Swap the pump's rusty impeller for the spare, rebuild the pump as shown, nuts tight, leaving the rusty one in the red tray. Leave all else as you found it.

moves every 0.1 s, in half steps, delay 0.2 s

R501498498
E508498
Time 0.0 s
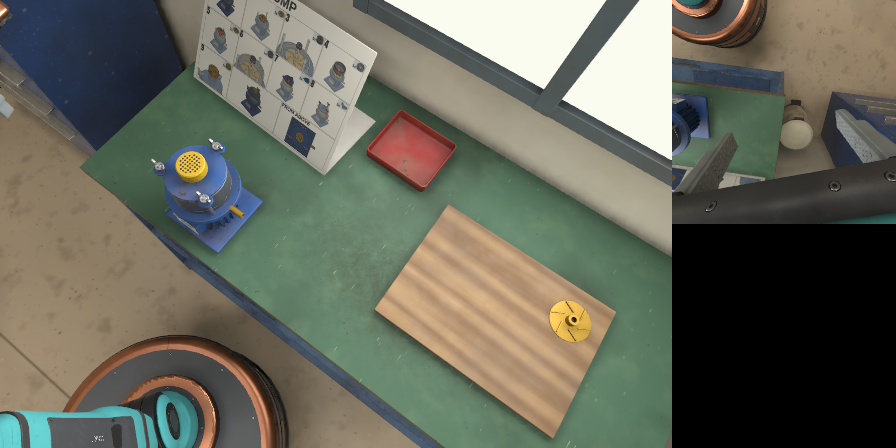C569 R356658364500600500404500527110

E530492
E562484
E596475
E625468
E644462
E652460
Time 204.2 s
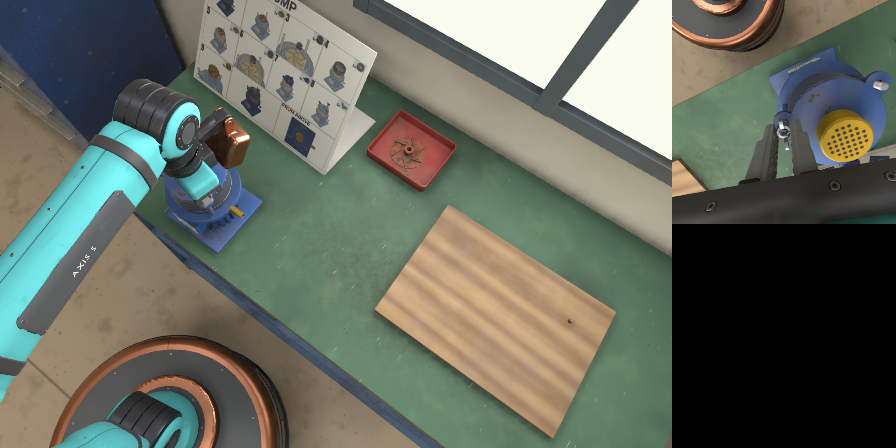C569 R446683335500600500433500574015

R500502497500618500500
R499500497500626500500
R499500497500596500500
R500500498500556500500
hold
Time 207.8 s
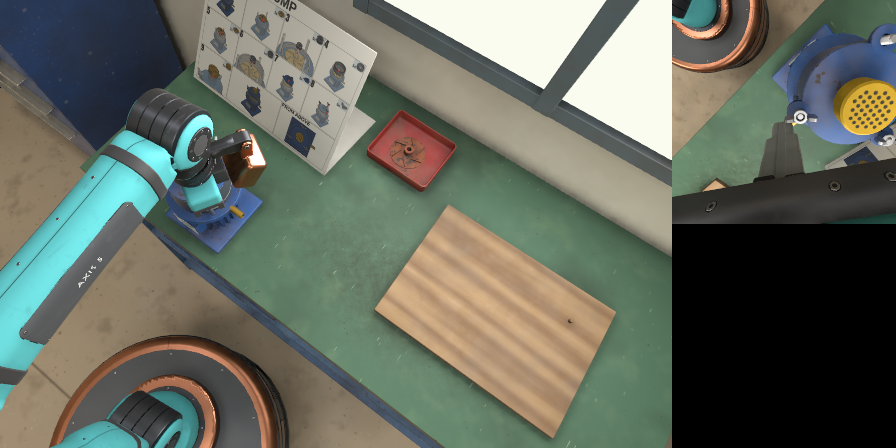C569 R448683329500600500459499591000

R485500568500500500500
R525500568
R556498540
R573498504
R562498464
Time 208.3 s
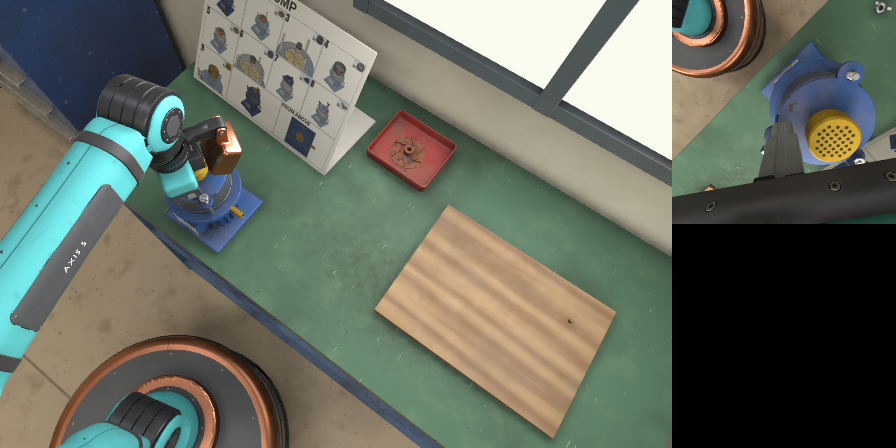C569 R441683338500600500459500591000

R535500432
R496498426
R457498439
R433498473
R427498511
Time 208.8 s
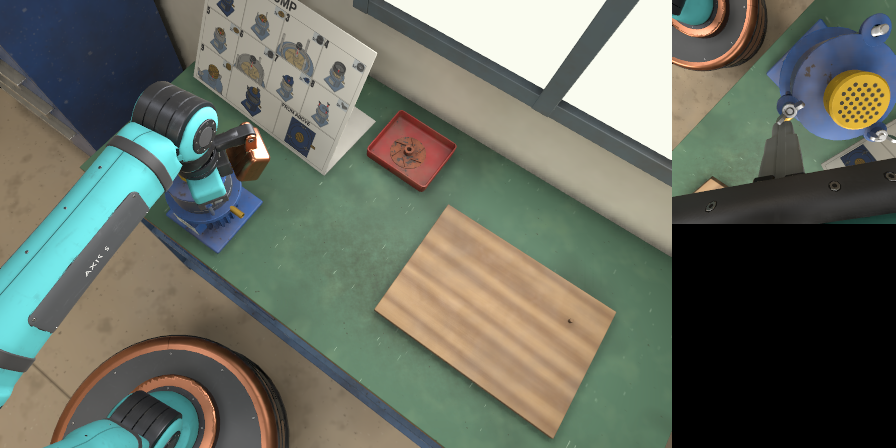C569 R450683331500600501460499591000

R447500546
R482500571
R521500566
R555498544
R569498507
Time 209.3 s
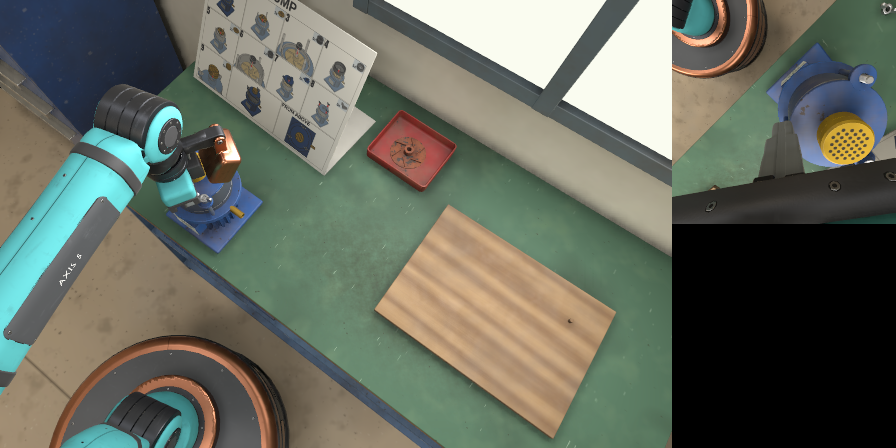C569 R441683336500600500459500591000

R566498466
R537498437
R498498425
R461498439
R433498468
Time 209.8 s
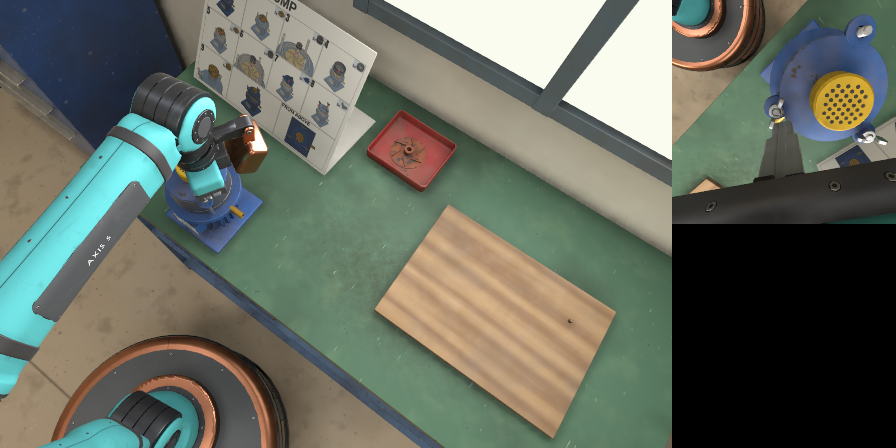C569 R451684336499600500459500591000

R430500506
R443500545
R466500557
R482500545
hold
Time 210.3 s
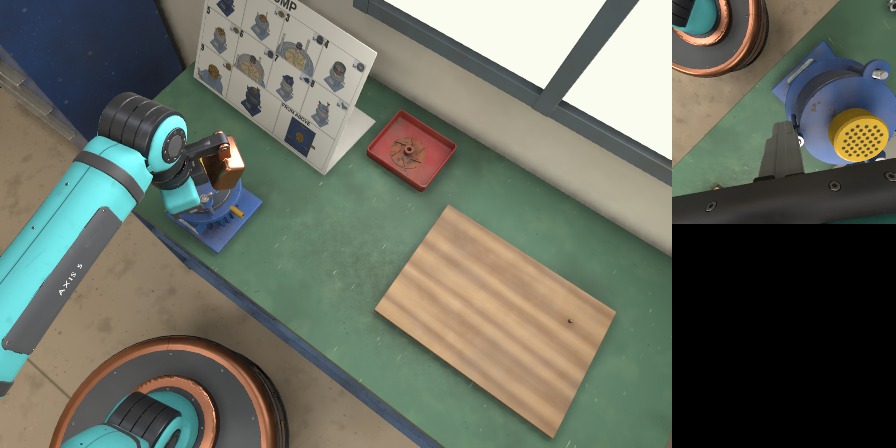C569 R441684333501600500460500591000

hold
hold
hold
R524498511
R544498519
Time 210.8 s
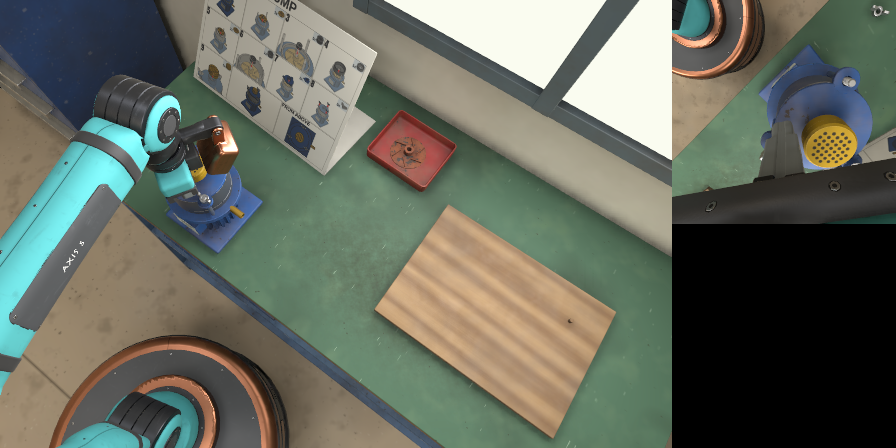C569 R439684337500600500459500591000

R544498520
R531498509
hold
hold
R501498498
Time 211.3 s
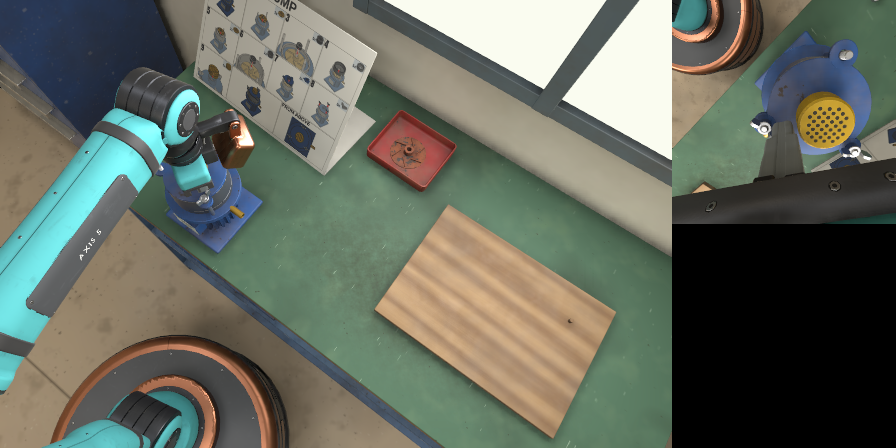C569 R445684340500600500459500591000

hold
R500484500
R500460500500498500500
R480446511500490500500
R448450529500478500500
R416466549500468500500
R396482564500462500500
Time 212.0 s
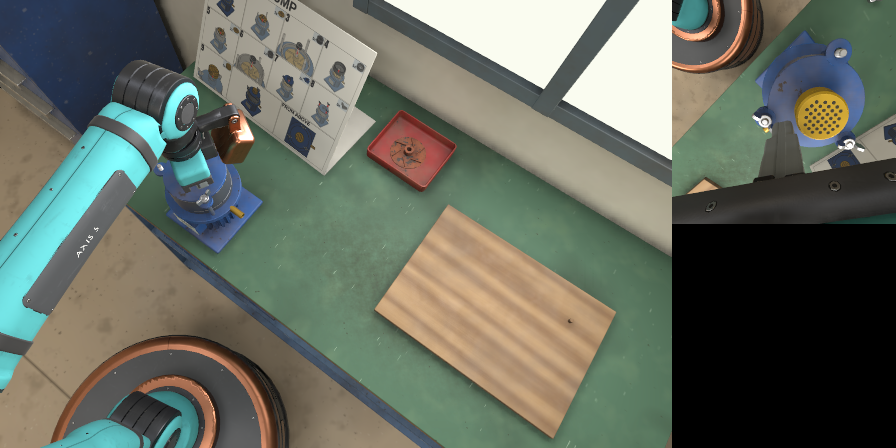C569 R444678341500600500457500590000

R388494568500460500528
R384502571500458500500
R384510569502458501500
R384518571500458503500
R387530567500458503500
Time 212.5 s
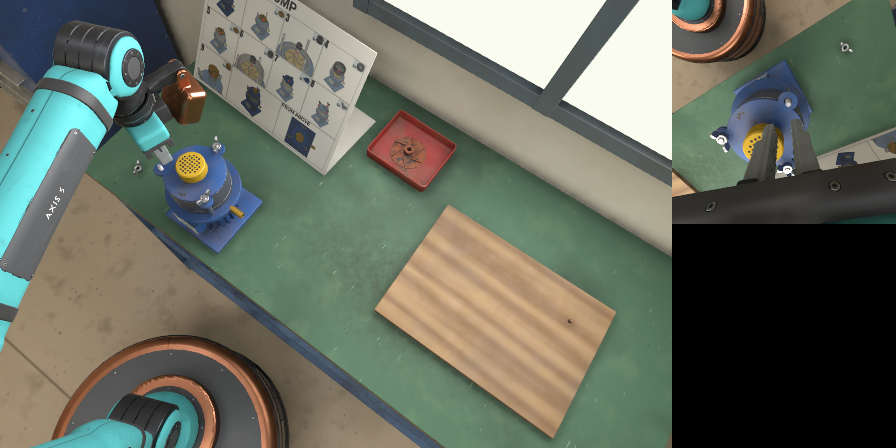C569 R424676354501600500435501576028

R392544566501458501500
R402562558501458502500
R417584549501458502500
R436602538501458502500
R455618527501458502500
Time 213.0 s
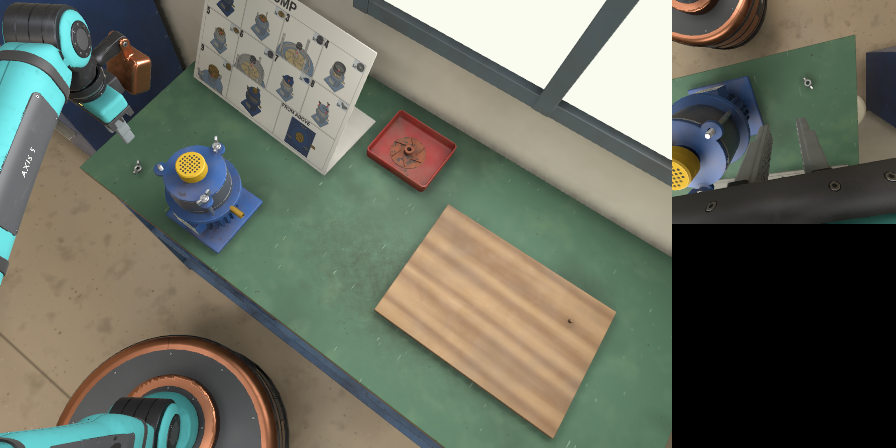C569 R402684368501600500416501554028

R473628516501458502500
R485632507501458502500
R493624503501460502500
R497608499501466502500
R500578498502476500500
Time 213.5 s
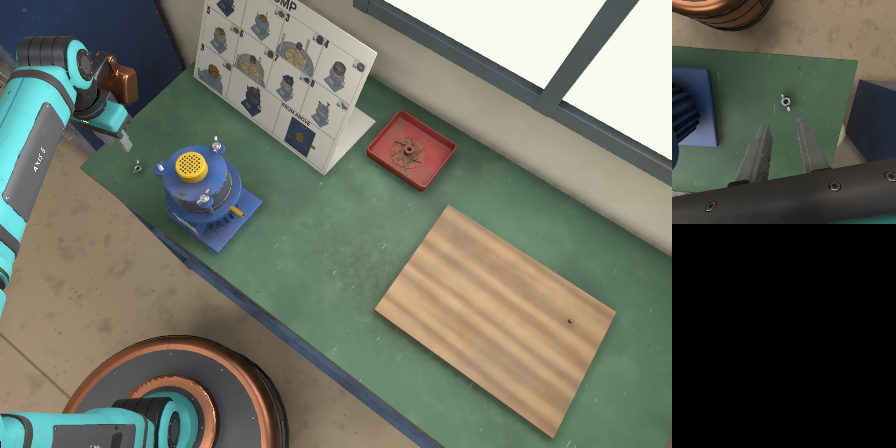C569 R395706373500600500404500530028

R500544498502486500500
hold
hold
hold
R502498498
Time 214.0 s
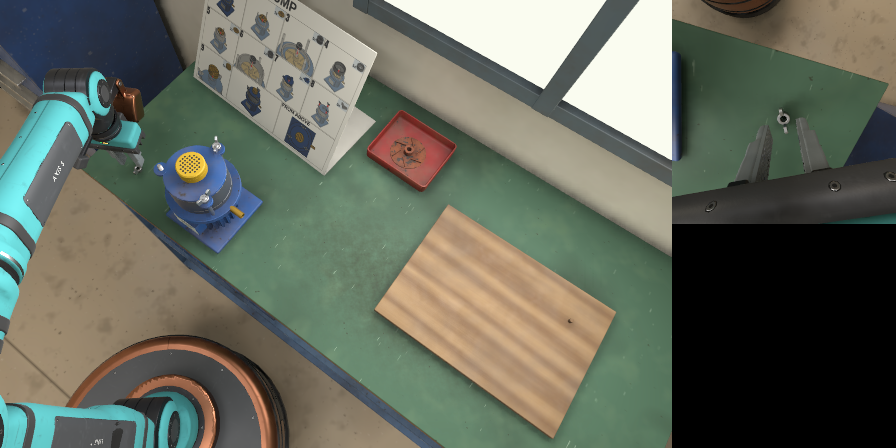C569 R394721373500600500401500513028

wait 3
R502498498
hold
hold
R502516498
R502536498
R500544498
R500540500
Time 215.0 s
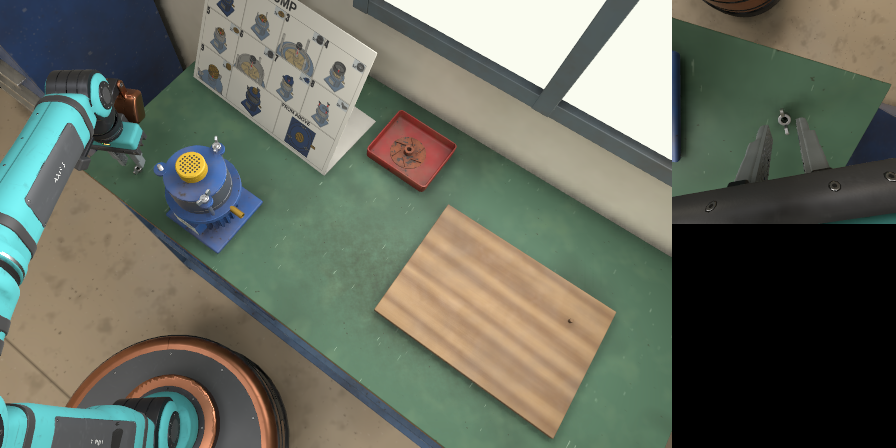C569 R394723373500600500401500513028

R500524498
R500512498
hold
hold
hold
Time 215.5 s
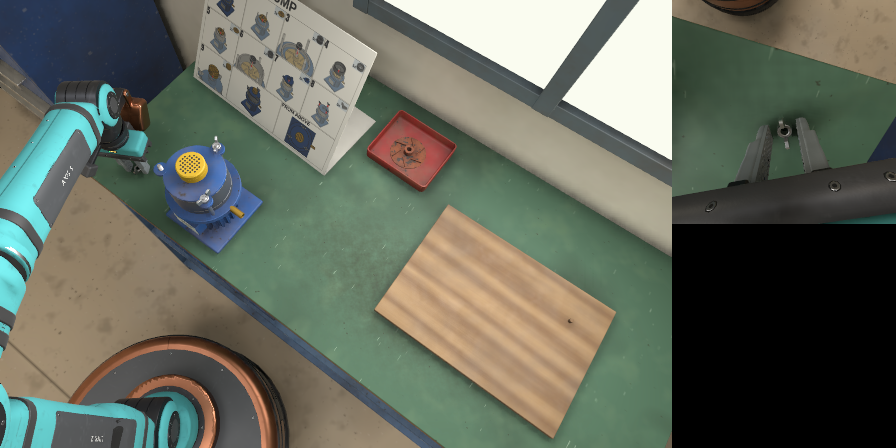C569 R394729373500600500401500513028

R502498498500500500472
hold
hold
hold
R500486498
R500462498
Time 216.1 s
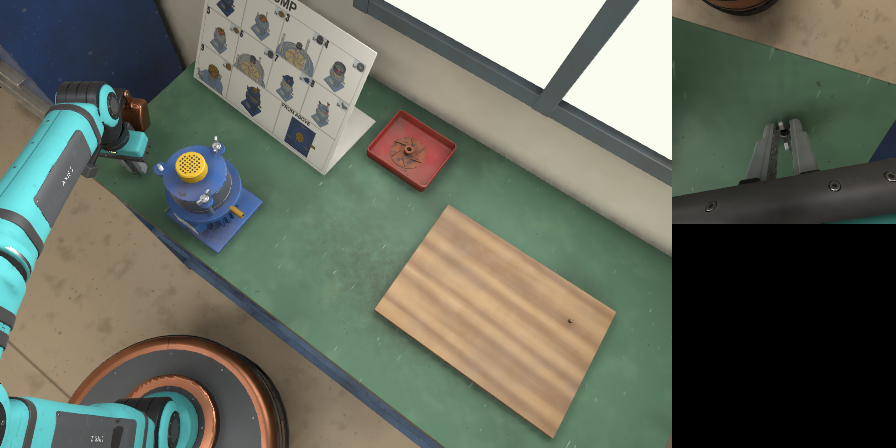C569 R394729373500600500401500513015

R500454498
R500462498
hold
hold
hold
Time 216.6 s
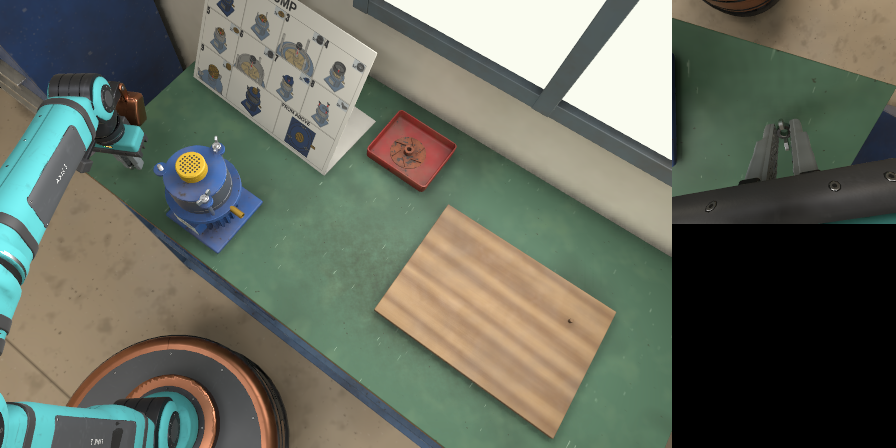C569 R394723373500600500401500513015

hold
R504464497500496500500
R506426497500490500500
R511388491500484500500
R518368484500480500500
R532360473500478500500
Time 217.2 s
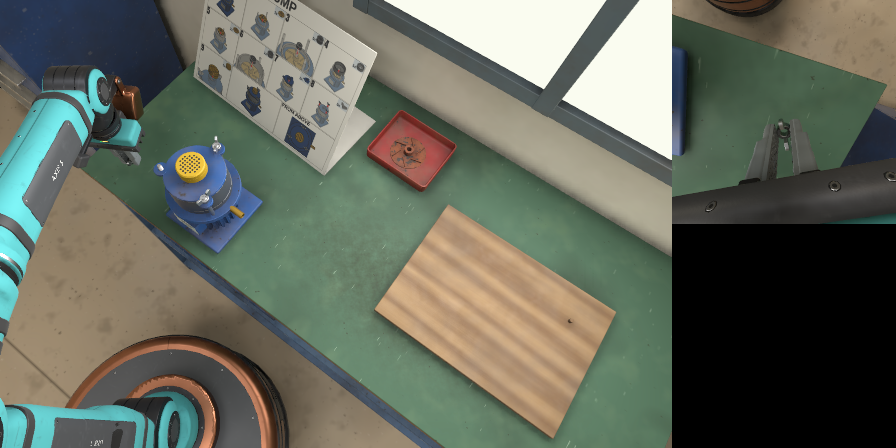C569 R395717373500600500401500510015

R546362465500476500500
R565376450500476500500
R580392438500476500500
R595416426498478500500
R604436421498478500500
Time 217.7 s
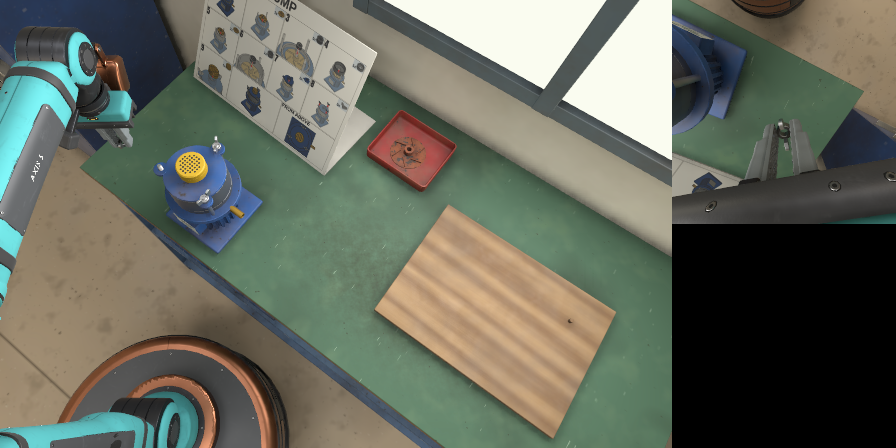C569 R405689365500600501400500493015

R599460424498480498500
R586478433500482498500
R556490455
R531496475
hold
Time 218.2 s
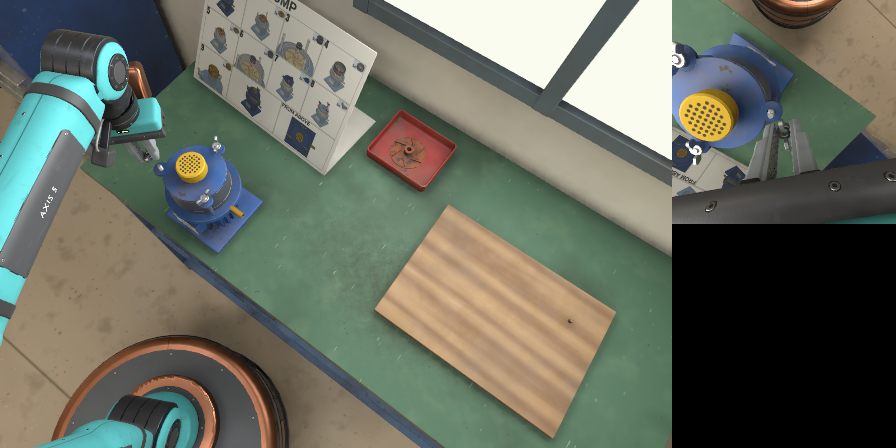C569 R423680352499600501402500480015

hold
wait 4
R498498500
hold
hold
R498498498
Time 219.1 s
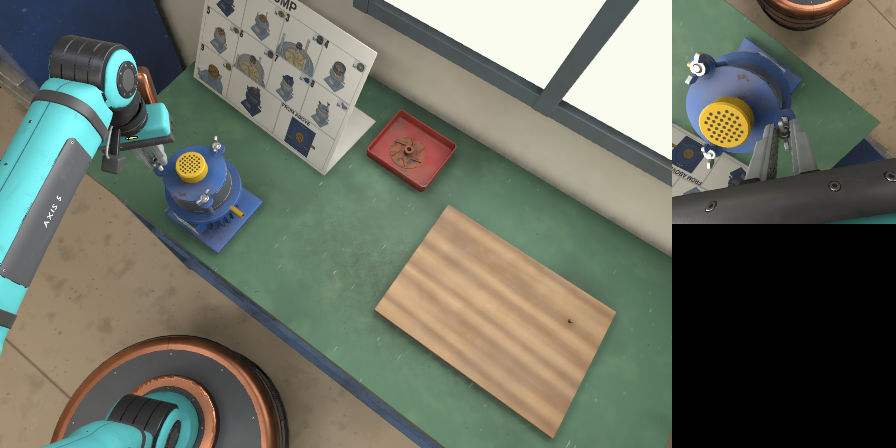C569 R424680351500600500402500479015

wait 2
R498508498
R498518498
R498524498
R500522498500506500500
R500514498500544500500
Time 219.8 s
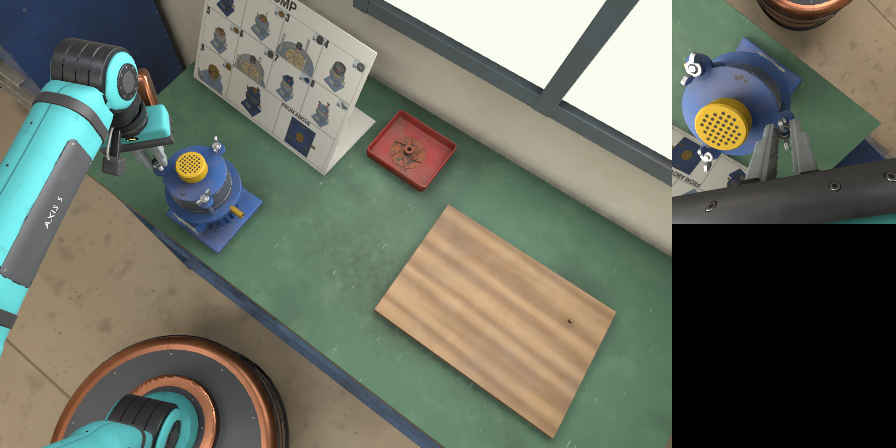C569 R424682351500600500402500479015

R500506498500586500500
R498500498500618500500
R500500498500626500500
R500500498500594500500
R499500498500554500500
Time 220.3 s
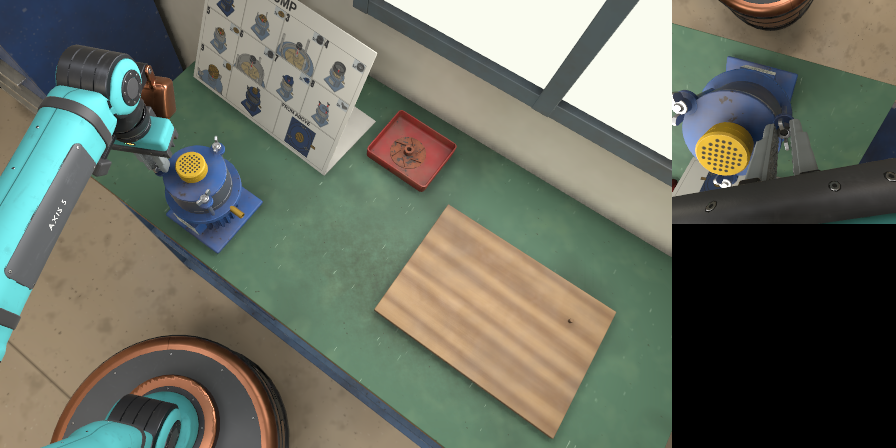C569 R424685351500600500405500532015

hold
hold
hold
hold
R499500498500500500515
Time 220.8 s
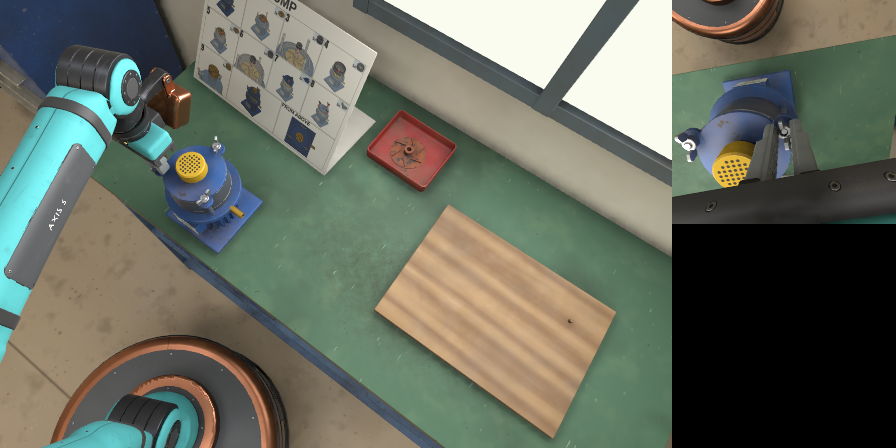C569 R424685351500600500416500554015

R499500498500500500511
hold
hold
R501486497500492500500
R501470497500480500500
R496462498500468500500
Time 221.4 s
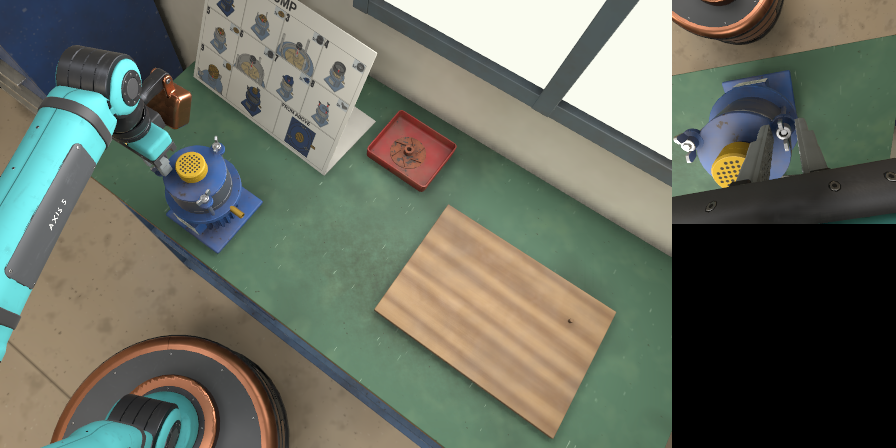C569 R424685351500600500416500554026

R488470500500462500500
R483484502500460500474
R479494503500460500500
R478498504500458500500
R476498504500458500500
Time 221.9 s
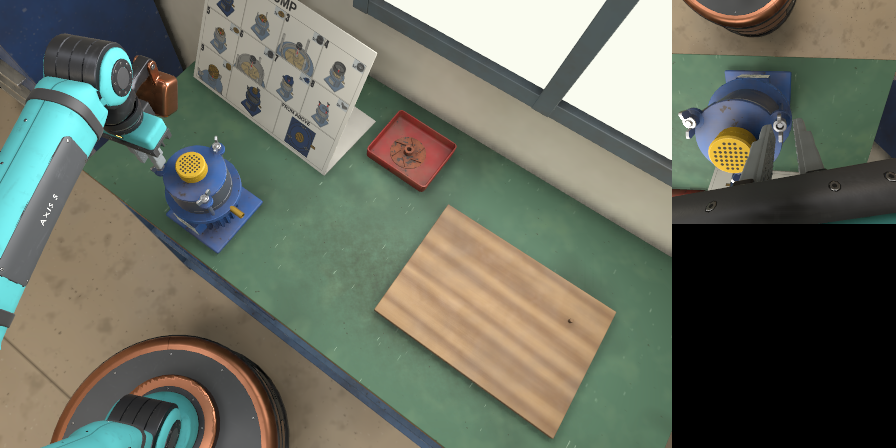C569 R422680351500600500406500534011

R484504510500466500500
R498514521500478500500
R522518527
R548514526
R563506505
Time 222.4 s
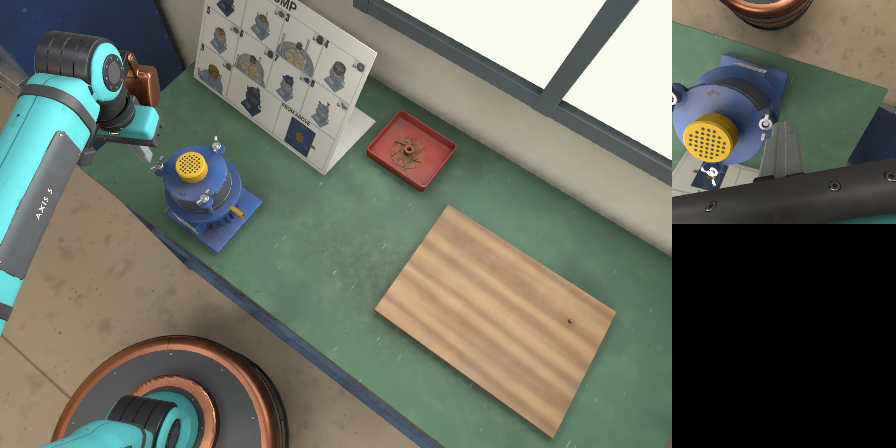C569 R420682354500600500401500511000

R563500471
R540498442
R504498425
R465496435
R436498463
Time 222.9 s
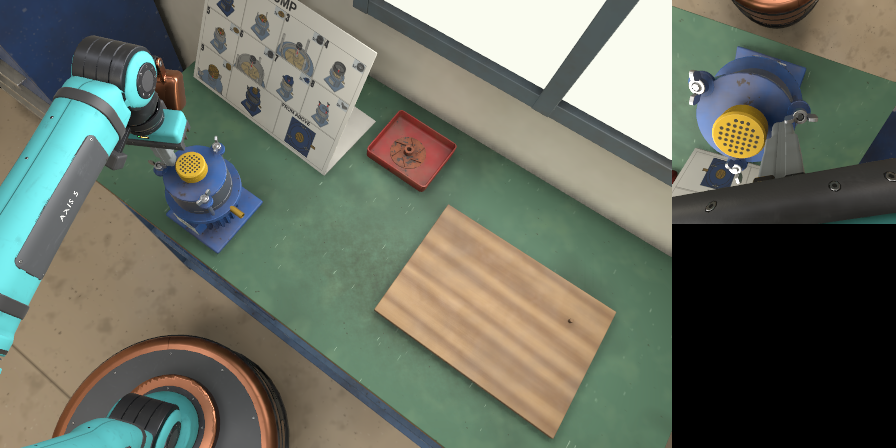C569 R429683350500600500401500511000

R428498504
R440500543
R473500563
R513500569
R548500551
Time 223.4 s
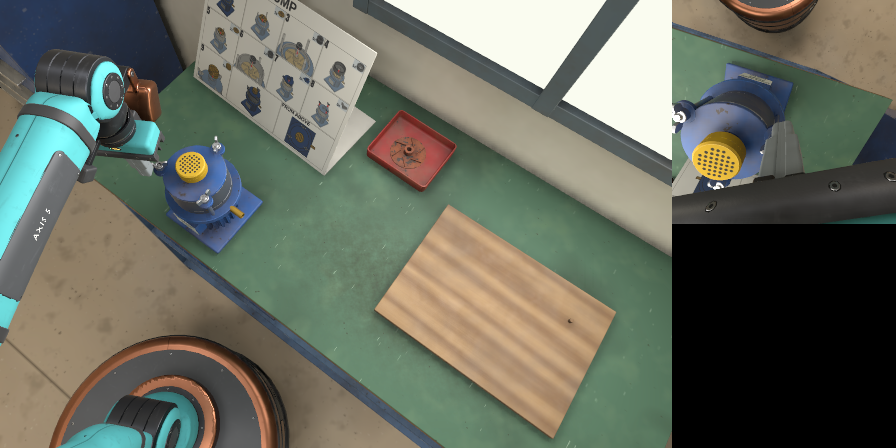C569 R419683350501600500401501511000

R570498517
R568498477
R546498441
R508498427
R469498431
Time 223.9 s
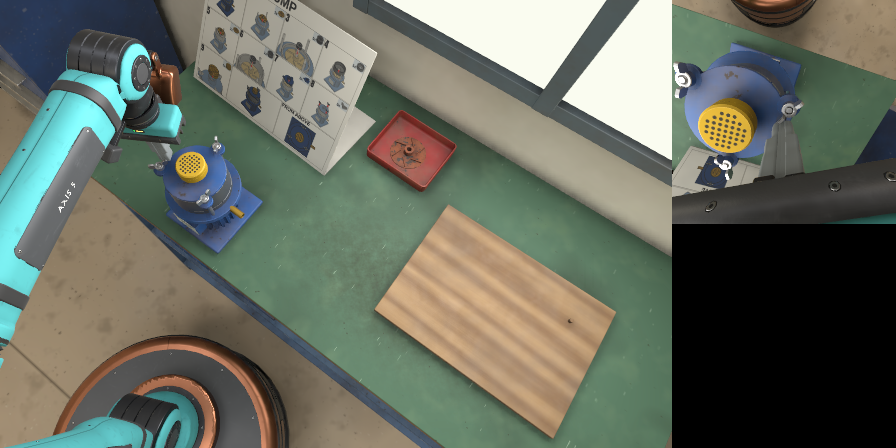C569 R429683353500600500401500510000

R439498458
R426498500500500500500
R440500539
R469498566
R509500567
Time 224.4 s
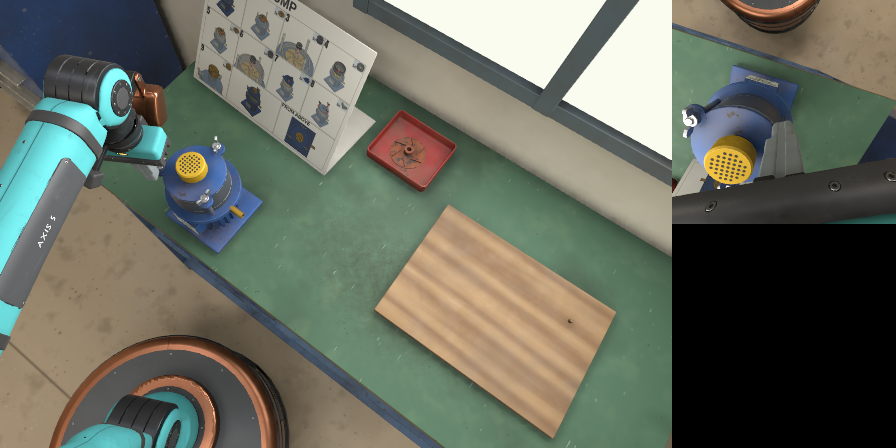C569 R421683346500600500401500511000

R546500553
R566500519
R570498478
R549498447
R514498426
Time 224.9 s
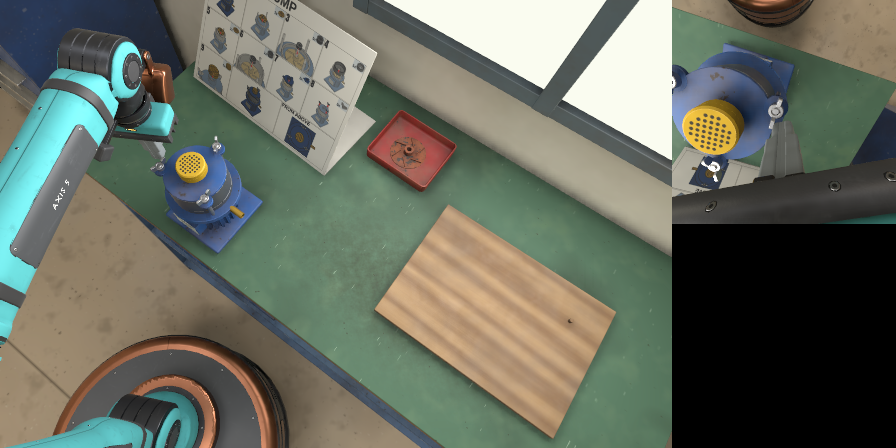C569 R426683355499600500401500511000

R474498430
R441498454
R429498494
R435498535
R464498560
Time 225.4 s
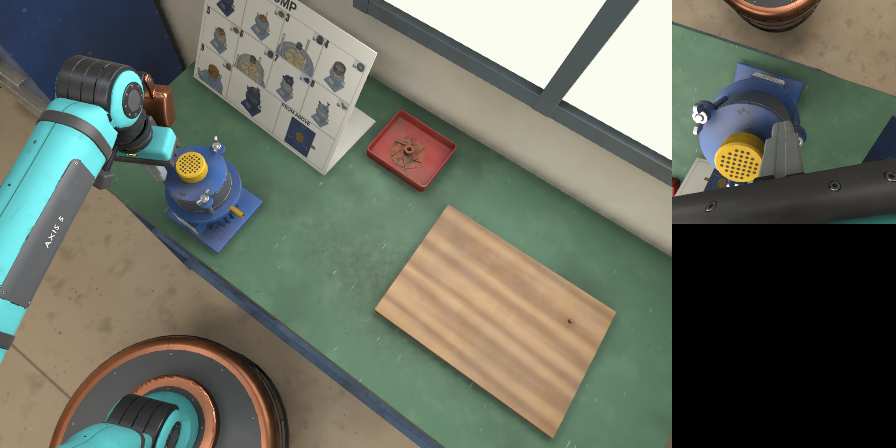C569 R423683345500600500401500511000

R504500572
R540500556
R567500525
R568498497
R547498489
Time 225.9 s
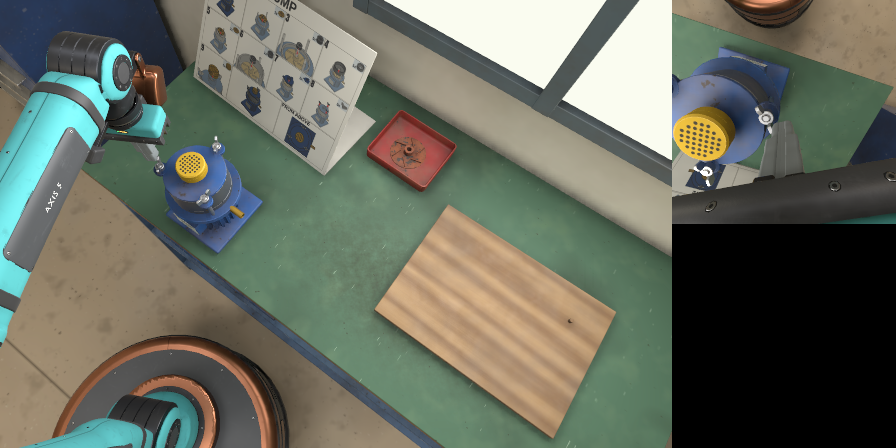C569 R422684356500600500401500511000

hold
hold
R502498498
hold
R499498494
R499498472
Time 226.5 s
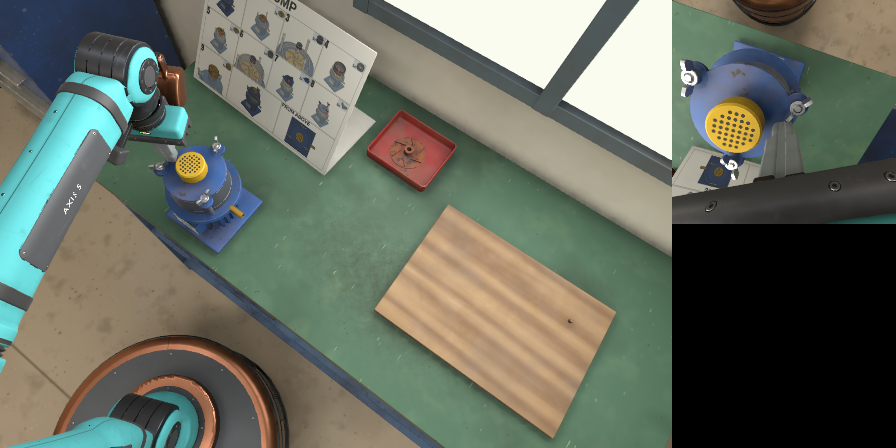C569 R429684355500600500401500511000

R497498450
R497498450
R494496464
R498498484
hold
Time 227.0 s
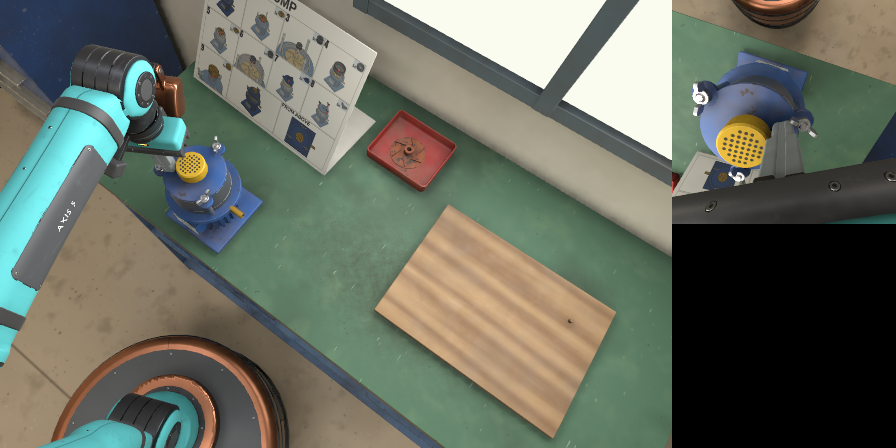C569 R429684349500600501401500511000

hold
hold
R500488500
R500480504
R491476507
R481480508
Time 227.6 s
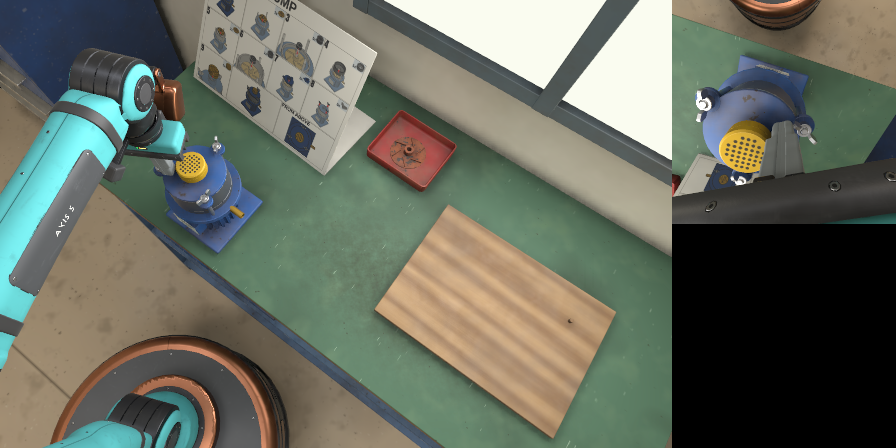C569 R429684348500600500401500511000

R471488507
R469494507
R476498505
R486500503500500500530
hold
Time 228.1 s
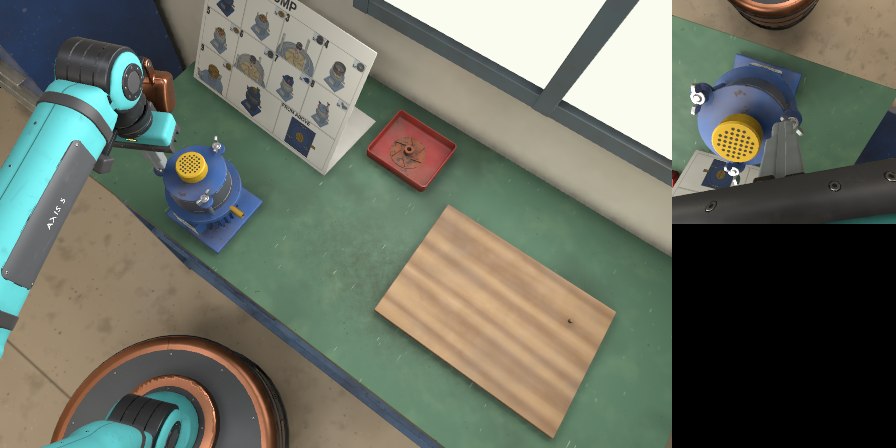C569 R425680350500600500401500511000

R500500498
hold
R500502498
R500512498
R500522498
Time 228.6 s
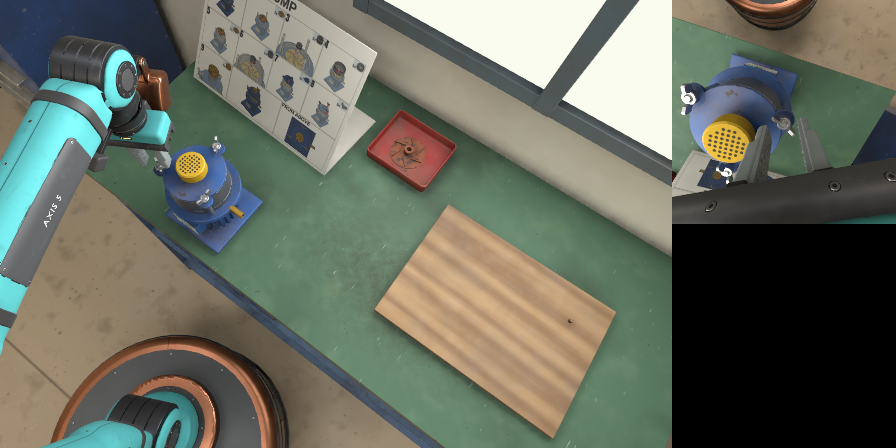C569 R424681351500600500401500511030

R500526498
R500520498
R500512498
R500506498
hold
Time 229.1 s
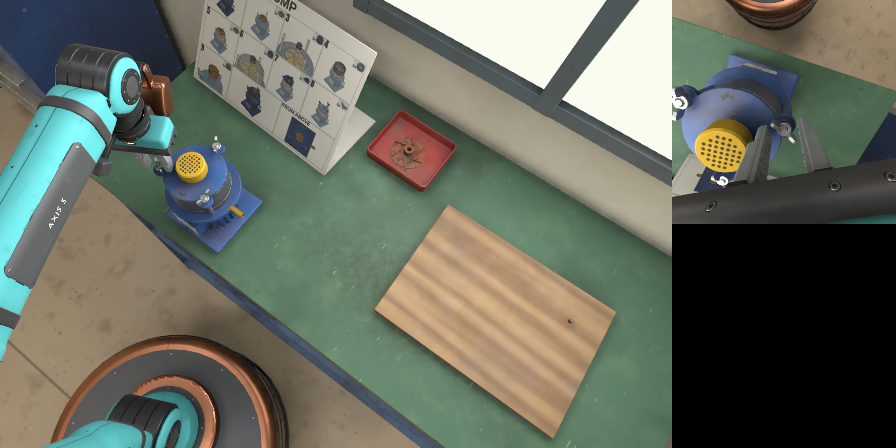C569 R424685351500600500401500511030

hold
R500498498500500500470
hold
hold
R500498498
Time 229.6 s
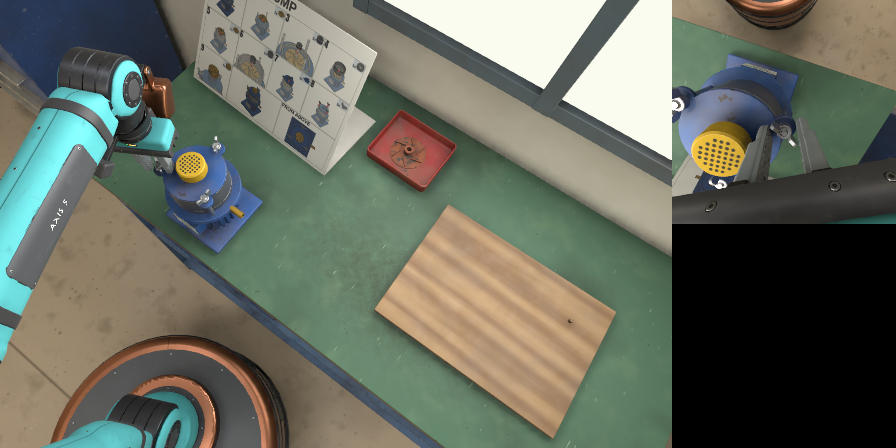C569 R424686351500600500401500511015

R500498498500506500500
R500498498500536500500
R500498498500572500500
R500498498500600500500
R499498498500612500500
R499498498500616500500
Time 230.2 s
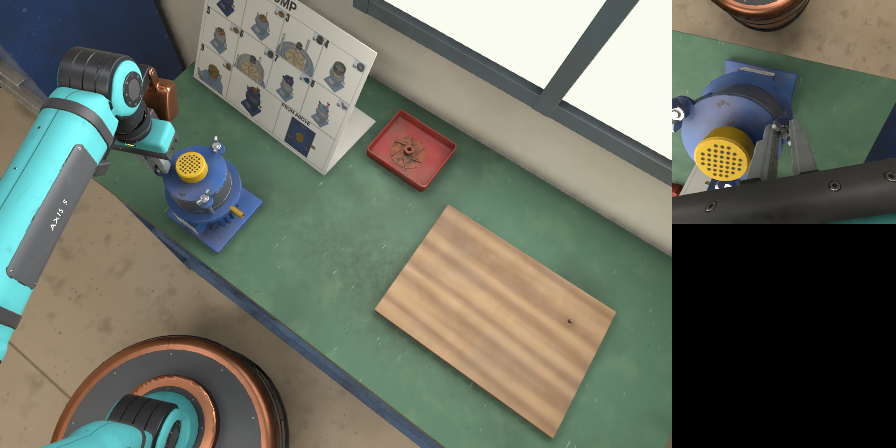C569 R424686351500600500406500533014

R499498498500618500500
R500498497500620500500
R500498497500614500500
R499498497500586500500
hold
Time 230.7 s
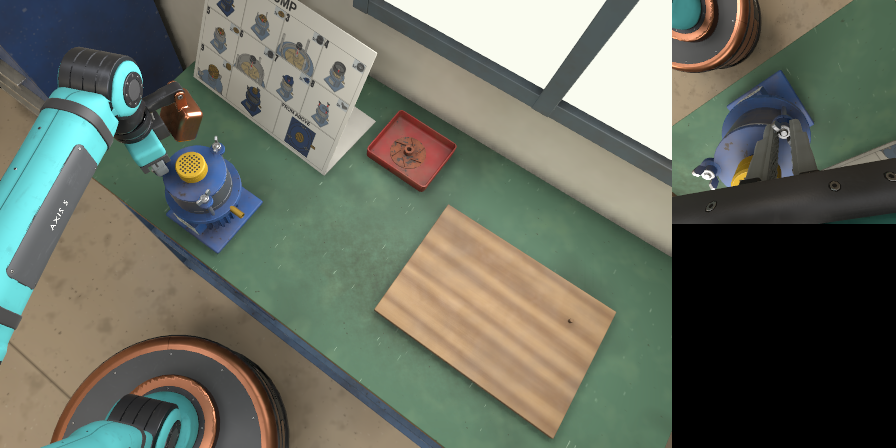C569 R424686351500600500450500587014

hold
hold
hold
hold
R500498498500506500514
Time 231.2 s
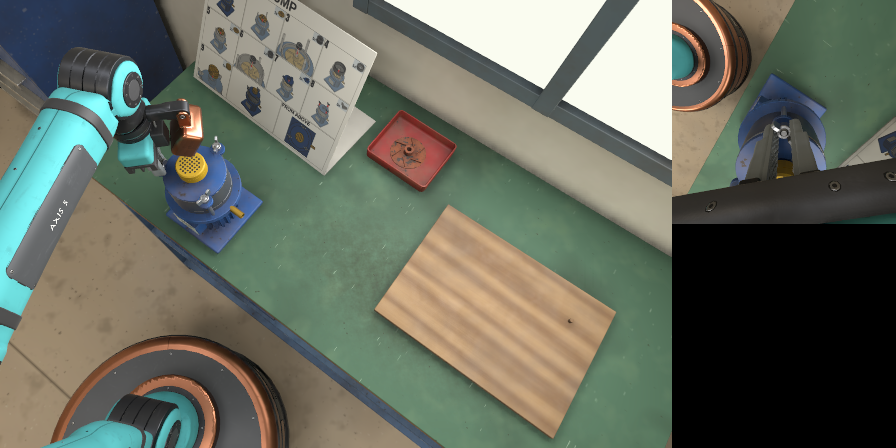C569 R424686351500600500483500599015

R500498498500506500511
hold
hold
R498488498
R498466498
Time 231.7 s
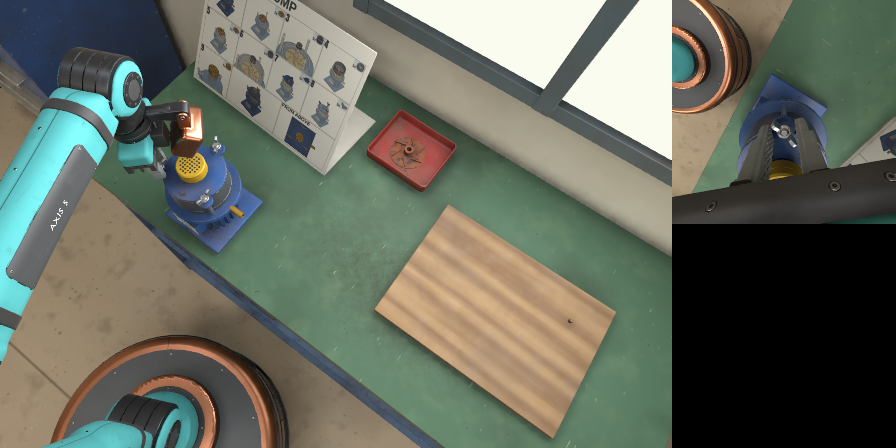C569 R424686351500600500485500599026

R507442491500494500500
R523424481500480500500
R546428464500466500500
R568446447500456500500
R585472436500452500504
